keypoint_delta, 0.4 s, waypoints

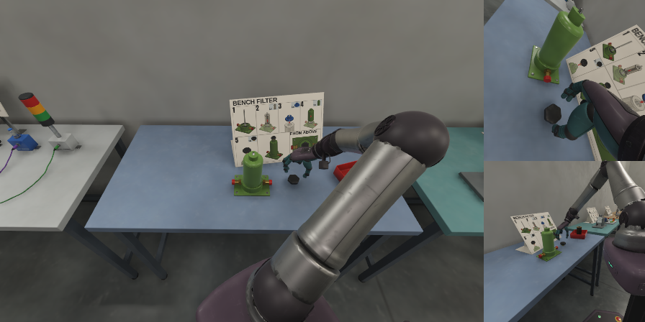R 223 671 564, 0 100 0, -89 0 46, 60, tips 15 9 124, 23 84 125, 7 84 125, -10 40 66, -21 39 60. Base. Camera 742, 0 73 68, 100 0 0

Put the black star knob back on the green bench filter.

R497545501503501498496500503t500500500i500500500m500500500r500500500l500500499 B500500500
